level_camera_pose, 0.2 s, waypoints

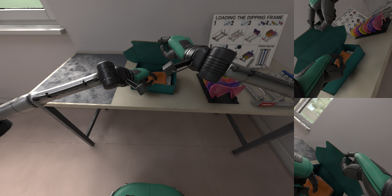R 75 201 406, -21 74 64, -24 -67 70, 0, tips 33 78 94, 29 110 121, 5 40 64, -10 37 59, -22 37 54. L -7 330 367, 18 95 25, -56 30 -77, 0, tips 32 -78 95, 29 -110 121, 5 -40 64, -10 -37 58, -22 -37 55. Base. Head 3 34. Camera 392, -1 74 67, 100 1 0
R519550352479574564476433570000t500500500i500500500m500500500r500500500l500500500 L498583342518595525444530423000t500500500i500500500m500500500r500500500l500500500 B500500500 E500500

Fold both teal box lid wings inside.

R519551352479575563476434571000t500501500i499493503r501500500l501500500 L505583340517595526446531422000t501500500l500500499 E501500
